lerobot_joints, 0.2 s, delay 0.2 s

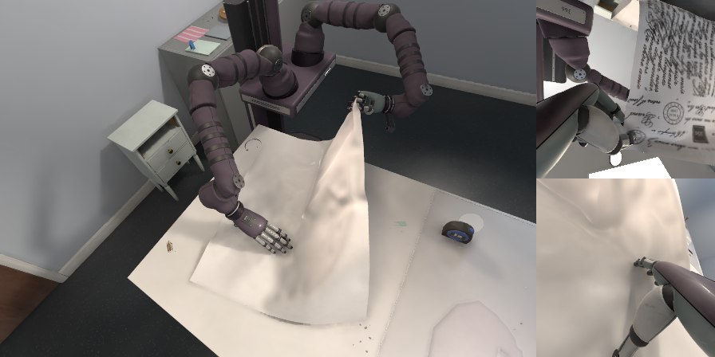R joints -79 -46 -122 77 -20 43 -66, 336 -761 893, -3 -1 -100, 99 11 -3, 114, tips 4 -43 125, 26 152 117, 5 169 118, -17 156 116, -36 128 105. L joints -8 80 36 60 49 90 126, 464 -303 1139, -13 -83 55, 98 -2 21, 0, tips 14 -35 140, 16 -43 142, 7 -38 65, -9 -36 58, -23 -35 52. Torso joints 593. Camera 664 -994 1754, -40 42 -81, 83 54 -13
{"right_j1.pos": -79.2, "right_j2.pos": -46.4, "right_j3.pos": -122.1, "right_j4.pos": 76.9, "right_j5.pos": -19.7, "right_j6.pos": 42.9, "right_j7.pos": -66.3, "right_grip.pos": 100, "right_thumb_x.pos": 3.7, "right_thumb_y.pos": -42.8, "right_thumb_z.pos": 124.8, "right_index_x.pos": 25.9, "right_index_y.pos": 152.4, "right_index_z.pos": 116.9, "right_middle_x.pos": 5.1, "right_middle_y.pos": 169.0, "right_middle_z.pos": 117.9, "right_ring_x.pos": -17.4, "right_ring_y.pos": 155.9, "right_ring_z.pos": 116.0, "right_little_x.pos": -36.0, "right_little_y.pos": 128.3, "right_little_z.pos": 105.5, "left_j1.pos": -8.3, "left_j2.pos": 79.6, "left_j3.pos": 35.6, "left_j4.pos": 60.1, "left_j5.pos": 49.4, "left_j6.pos": 89.8, "left_j7.pos": 125.8, "left_grip.pos": 0, "left_thumb_x.pos": 13.5, "left_thumb_y.pos": -34.5, "left_thumb_z.pos": 140.0, "left_index_x.pos": 16.0, "left_index_y.pos": -43.0, "left_index_z.pos": 141.6, "left_middle_x.pos": 6.9, "left_middle_y.pos": -37.8, "left_middle_z.pos": 65.3, "left_ring_x.pos": -9.0, "left_ring_y.pos": -36.2, "left_ring_z.pos": 57.7, "left_little_x.pos": -23.3, "left_little_y.pos": -35.2, "left_little_z.pos": 51.8, "t1.pos": 593.0}

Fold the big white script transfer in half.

{"right_j1.pos": -78.6, "right_j2.pos": -45.1, "right_j3.pos": -123.2, "right_j4.pos": 80.3, "right_j5.pos": -18.3, "right_j6.pos": 38.0, "right_j7.pos": -63.0, "right_grip.pos": 100, "right_thumb_x.pos": 6.1, "right_thumb_y.pos": -39.0, "right_thumb_z.pos": 127.8, "right_index_x.pos": 25.6, "right_index_y.pos": 153.2, "right_index_z.pos": 116.4, "right_middle_x.pos": 3.9, "right_middle_y.pos": 167.7, "right_middle_z.pos": 119.3, "right_ring_x.pos": -17.5, "right_ring_y.pos": 155.8, "right_ring_z.pos": 116.2, "right_little_x.pos": -35.8, "right_little_y.pos": 127.4, "right_little_z.pos": 106.0, "left_j1.pos": -8.9, "left_j2.pos": 80.0, "left_j3.pos": 35.4, "left_j4.pos": 58.6, "left_j5.pos": 48.6, "left_j6.pos": 90.1, "left_j7.pos": 125.8, "left_grip.pos": 0, "left_thumb_x.pos": 15.3, "left_thumb_y.pos": -44.4, "left_thumb_z.pos": 137.4, "left_index_x.pos": 17.4, "left_index_y.pos": -33.1, "left_index_z.pos": 137.0, "left_middle_x.pos": 6.8, "left_middle_y.pos": -37.9, "left_middle_z.pos": 65.3, "left_ring_x.pos": -9.0, "left_ring_y.pos": -36.3, "left_ring_z.pos": 57.7, "left_little_x.pos": -23.3, "left_little_y.pos": -35.0, "left_little_z.pos": 52.5, "t1.pos": 592.7}
